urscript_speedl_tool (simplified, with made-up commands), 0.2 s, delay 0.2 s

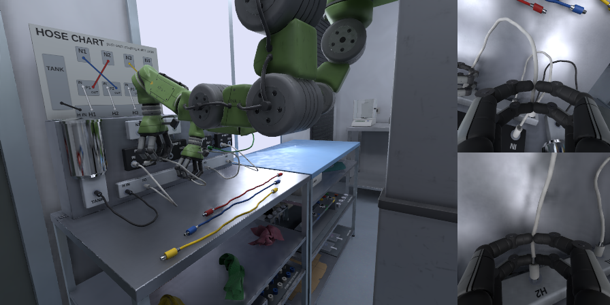R -186 277 918, -23 94 -24, -62 -33 -71, 0, tips 18 -8 131, 18 7 131, -18 9 130, -18 -9 131. L -240 151 727, 0 100 0, -34 0 -94, 1, tips 19 9 131, 18 -8 131, -18 -6 129, -18 6 128. Base. Camera 1163, -1 18 98, 100 5 0

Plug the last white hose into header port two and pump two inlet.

right: speedl(in_tool([-0.007, -0.001, 0.003, 0.00, 0.00, 0.00]), a=5)
right: rq_move(255)
right: set_thumb([0.000, 0.000, 0.000])
right: set_index([0.000, 0.000, 0.000])
right: set_middle([0.000, 0.000, 0.000])
right: set_ring([0.000, 0.000, 0.000])
left: speedl(in_tool([0.000, 0.000, 0.000, 0.00, 0.00, 0.00]), a=5)
left: rq_move(254)
left: set_thumb([0.000, 0.000, 0.000])
left: set_index([0.000, 0.000, 0.000])
left: set_middle([0.000, 0.000, 0.000])
left: set_ring([0.000, 0.000, 0.000])
set_base([0.000, 0.000, 0.00])
